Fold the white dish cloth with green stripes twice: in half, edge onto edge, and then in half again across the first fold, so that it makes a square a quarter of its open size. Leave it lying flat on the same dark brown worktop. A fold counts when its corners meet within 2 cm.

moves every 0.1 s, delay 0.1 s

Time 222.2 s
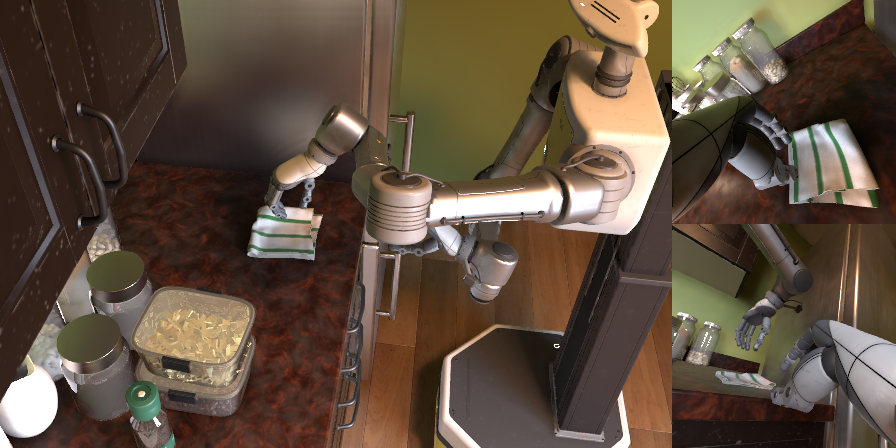C543 R534779541411543516467415542015t515529634i516573636m507547580r489543571e601802604 L478763549499600501596501529032t514474635i525425635m507425635r489425631e528694471

hold
L499501505500503498500
L495503510500506495500
L492505516500510492500
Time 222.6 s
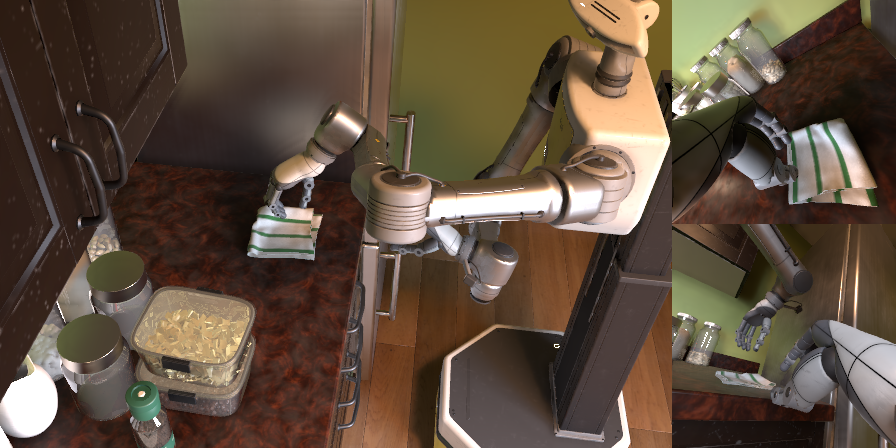C543 R534779541411543516467415542015t515529634i516573636m507547580r489543571e601802604 L478763549500600500596500527032t514474635i525425635m507425635r489425631e528694472

L489507520501513491500
L488508522501514491500
L488507522501514491500
L488507522501514490500e495504522
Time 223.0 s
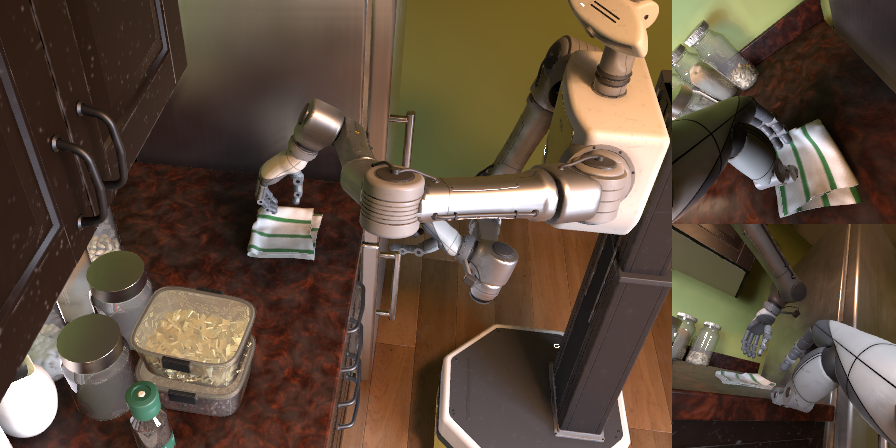C543 R534779541411543516467415542015t515529634i516573636m507547580r489543571e601802604 L473766557514599500599486510032t514474635i525425635m507425635r489425631e526696478

L489508521501513490500
L490511519501512492500
L493516515501509494500
L496520508500505497500
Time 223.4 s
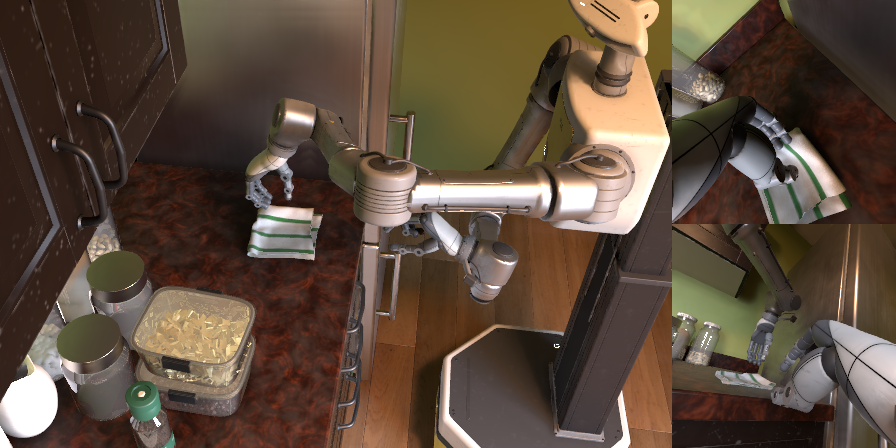C543 R534779541411543516467415542015t515529634i516573636m507547580r489543571e602802604 L468772566529596496595471489032t514474635i525425635m507425635r489425631e524699488

L500521503
L501518500
L502512500
L503507501
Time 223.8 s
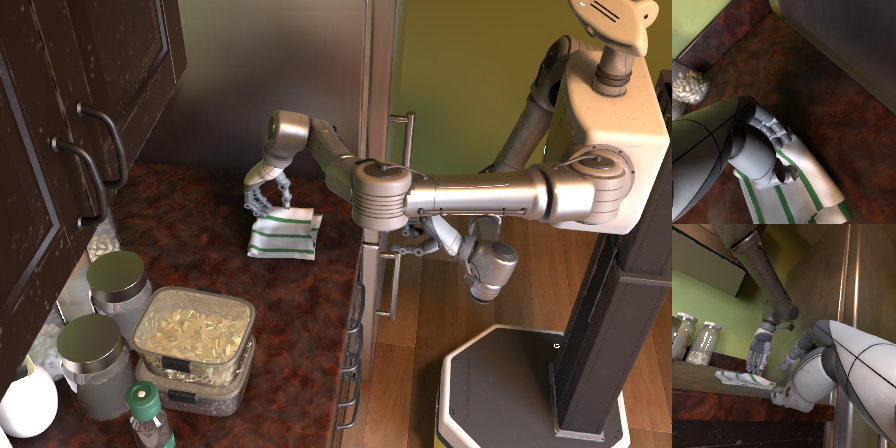C543 R534779541411543516467415542015t515529634i516573636m507547580r489543571e602802604 L467780567531595496594469486032t514474635i525425635m507425635r489425631e523705491

L504502501
L505500500
L506499499
L506499500
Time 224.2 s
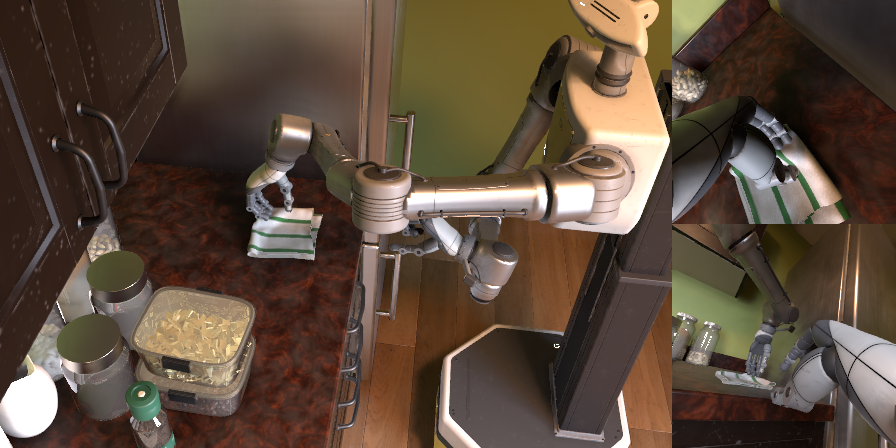C543 R534779541411543516467415542015t515529634i516573636m507547580r489543571e602802604 L468781567531595496594469487032t514474635i525425635m507425635r489425631e523706490

L506499500
hold
hold
hold
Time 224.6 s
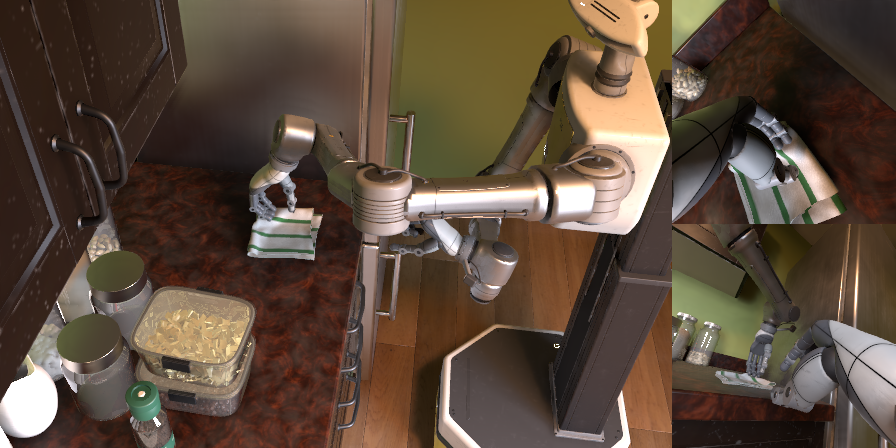C543 R534779541411543516467415542015t515529634i516573636m507547580r489543571e602802604 L470781567531595496594469487032t514474635i525425635m507425635r489425631e523706489

L501491501t501496500i500503500m500503500r500503500
L502483501500501500500t501494499m500501500r500506500
L503480501501505501500t501486496i499507498m499503499e500488500
L505483502501509500500t500499500i500501500m500502500r500501500
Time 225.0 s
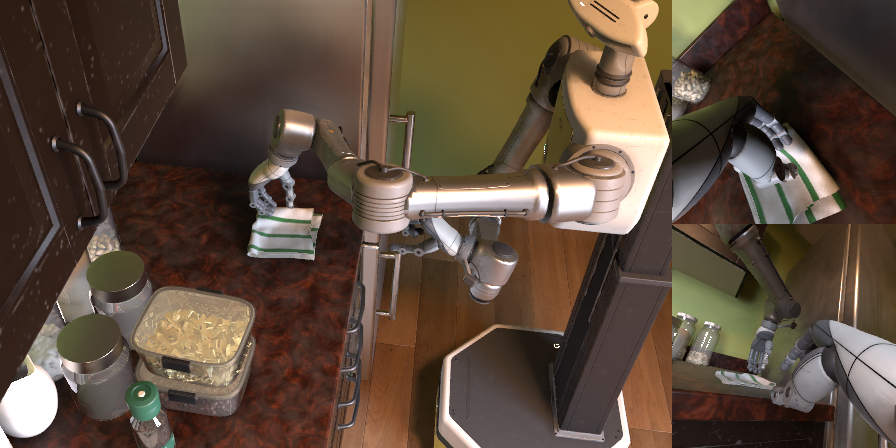C543 R534779541411543516467415542015t515529634i516573636m507547580r489543571e602802604 L470777567530595496594469485026t515470634i525428635m507427635r489429631e523704489

L506490503500514500500t500495499i500503499m500502500r500502500
L506497503500517501500t499506502i501498501m500499501r500498500
L507500503501518501500m500500501
L507499503501518500500
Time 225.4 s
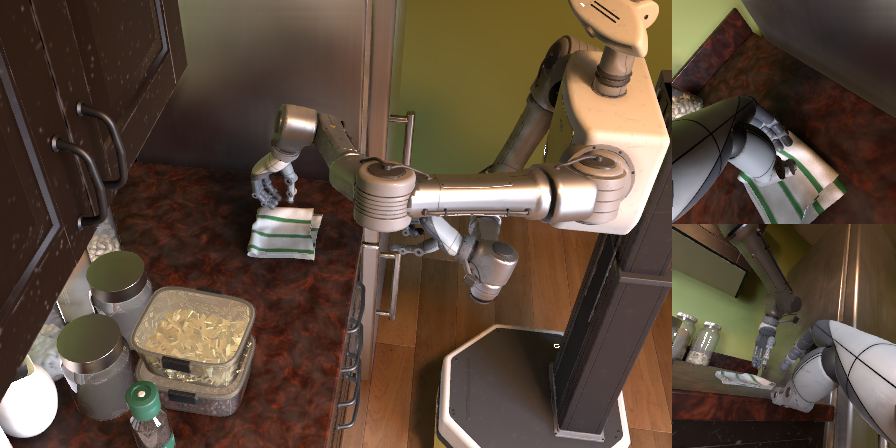C543 R534779541411543516467415542015t515529634i516573636m507547580r489543571e601802604 L472774567528596490589471465021t516467634i525430635m507428635r489430631e524701487

L508499503501518500500m500501500
L508500503501518500500
L508500503501518501500
L507500503501518501500
